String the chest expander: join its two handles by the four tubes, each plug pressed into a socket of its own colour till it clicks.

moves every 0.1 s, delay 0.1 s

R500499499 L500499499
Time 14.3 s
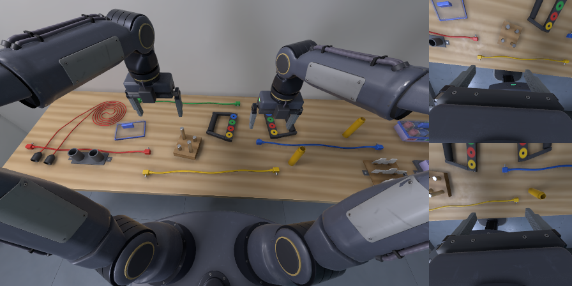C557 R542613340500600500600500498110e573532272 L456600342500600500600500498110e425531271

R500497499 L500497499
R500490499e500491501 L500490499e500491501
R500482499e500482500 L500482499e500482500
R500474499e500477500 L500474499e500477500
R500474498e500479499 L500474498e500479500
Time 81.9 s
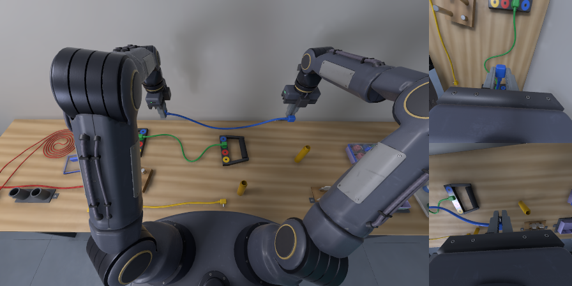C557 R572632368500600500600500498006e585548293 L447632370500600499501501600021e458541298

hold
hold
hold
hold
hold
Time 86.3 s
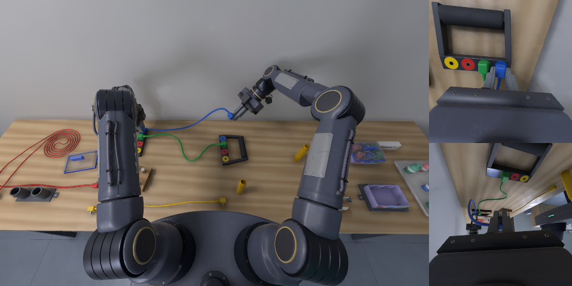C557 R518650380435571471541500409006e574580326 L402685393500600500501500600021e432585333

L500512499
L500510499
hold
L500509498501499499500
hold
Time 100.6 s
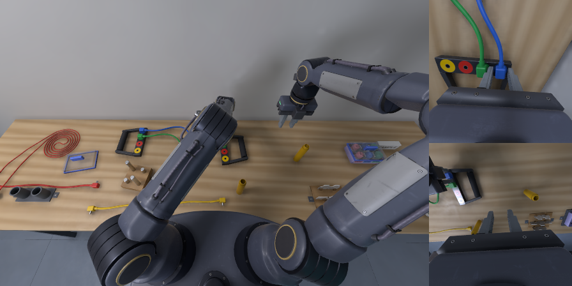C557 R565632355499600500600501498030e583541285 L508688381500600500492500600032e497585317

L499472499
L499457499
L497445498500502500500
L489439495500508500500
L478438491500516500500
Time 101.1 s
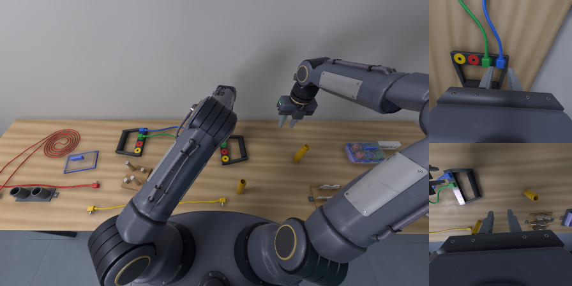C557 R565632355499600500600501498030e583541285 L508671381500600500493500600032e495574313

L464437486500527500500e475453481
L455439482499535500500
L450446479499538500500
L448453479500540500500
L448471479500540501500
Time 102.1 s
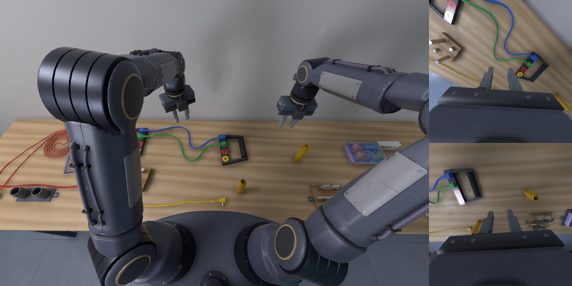C557 R565632355499600500600501498030e583541285 L463632363500600500591500542032e457537294

L464499485500528500500
L475500489500520500500
L488500494500510501500
hold
hold
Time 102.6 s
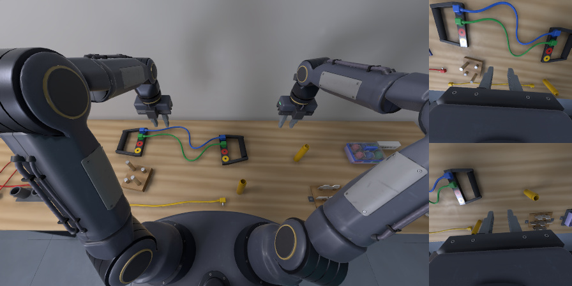C557 R565632355499600500600501498030e583541285 L447632357500600501600500499032e444534289

L500499499500500500500
hold
hold
L500500499
B494502500
B483505500
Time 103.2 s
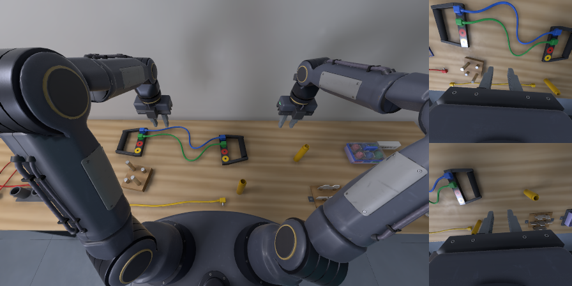C557 R565632355499600500600501498030e583541285 L447632357500600500600500498032e444534289

B470508500
B459511500
B450514500
B442516500
B438517500
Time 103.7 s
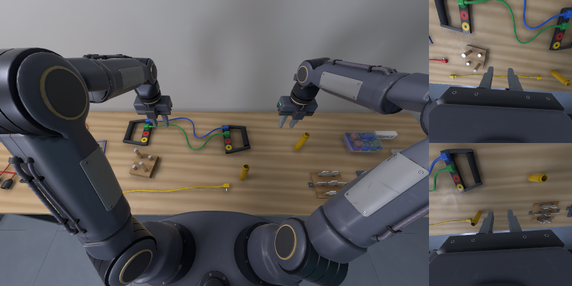C557 R565632355499600500600501498030e583541284 L447632356500600500600500498032e443533288

B436518500
B436518500
B440517500
B445515500
B452513500
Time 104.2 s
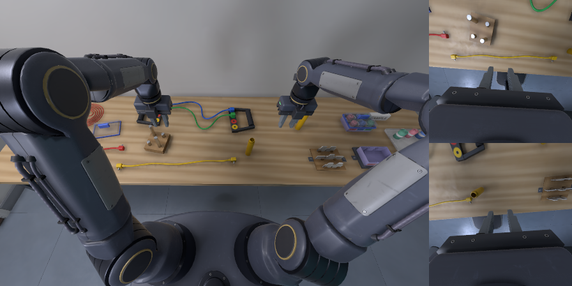C557 R565631356499600501600501498030e583541286 L447631357500600501600500498032e444534289

B461511500
B472508500
B484505500
hold
hold
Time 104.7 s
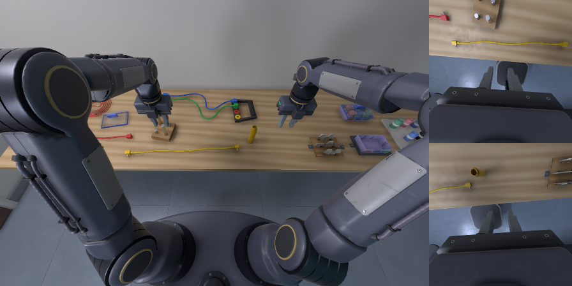C557 R565632356499600501600501498030e583542287 L447632358500600501600500498032e444534290

hold
hold
hold
hold
hold
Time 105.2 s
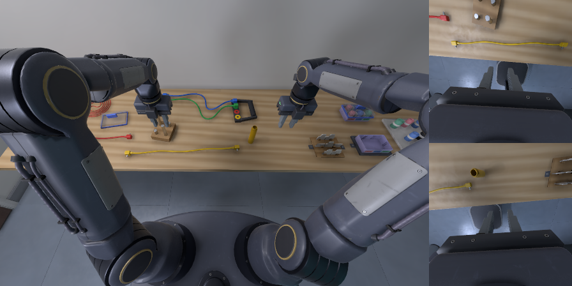C557 R565632355499600500600501498030e583541286 L447632357500600500600500498032e444534289

hold
R506499498500500500506 L509499500501499500500
R513499498 L521499502502499500500
R517499498 L539499505503498500500
R517500498 L554500507505497500500
R511499498 L564500509506496500500
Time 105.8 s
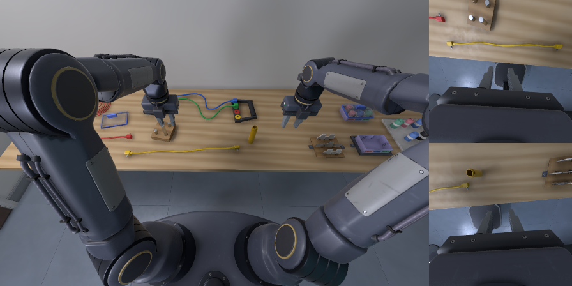C557 R569632355499600500600501498036e584541284 L455632358500600503600500500032e448534289

L569499509506496499500
R500499499 L567500509506496499500
L566504509506496499500
L568516510506496499500e548518508
L568529510506496499500
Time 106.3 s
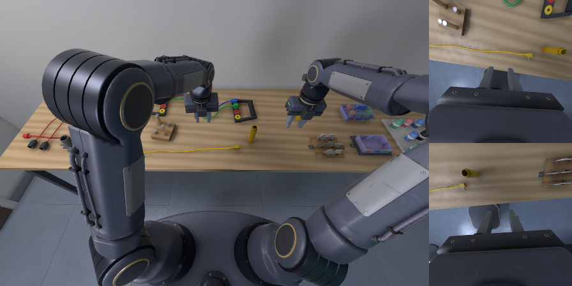C557 R572632355499600500600501498036e584541284 L490632363500599513600499508032e466537291

L566544509506497499500
L559552508505497499500
L543557506504497499500
L527556503
L511547501502500499500
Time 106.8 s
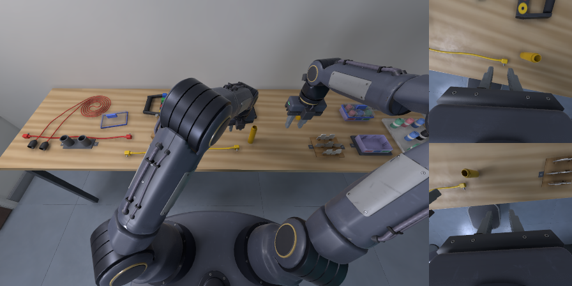C557 R572632355499600500600501498036e584541284 L522655368499598521599498514032e491554297

L502536501
L498521500501500499500
L498510499
hold
hold
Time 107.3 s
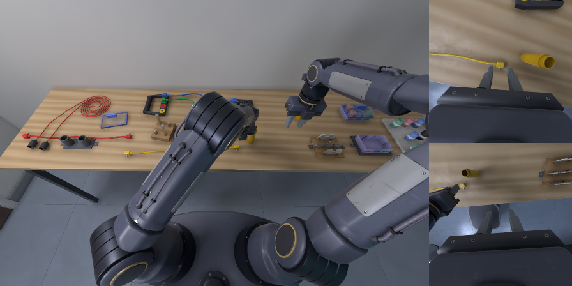C557 R572632355499600500600501498036e584541284 L525671369500597523599497514032e497563302

hold
hold
L499504496500501500500
L500510493500501501500
L501518488499503502500
L501524485499504502500
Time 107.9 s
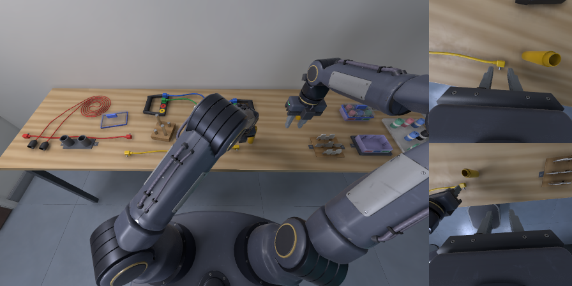C557 R572632355499600500600501498036e584541284 L525675367499597523599498513032e498564302

L501529486500503501500
L501530490500502501500
L500527496
L499524501
L499516503
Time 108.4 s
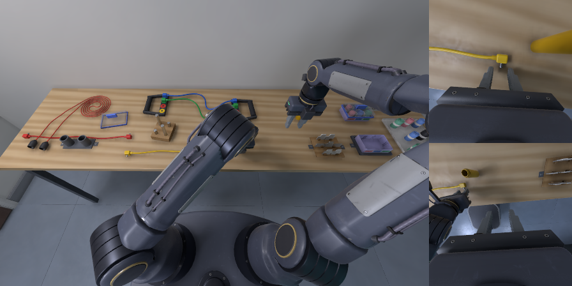C557 R572632355499600500600501498036e584541284 L526689362498598522600500509032e503572303

L499508501
hold
hold
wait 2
L499499500500500500468
hold
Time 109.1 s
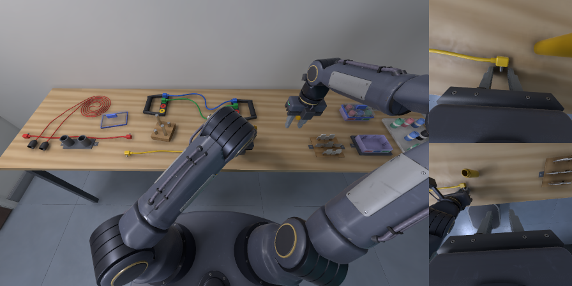C557 R572632355499600500600501498036e584541284 L526693363498598522600500509032e504576305

L499500499
hold
hold
hold
hold
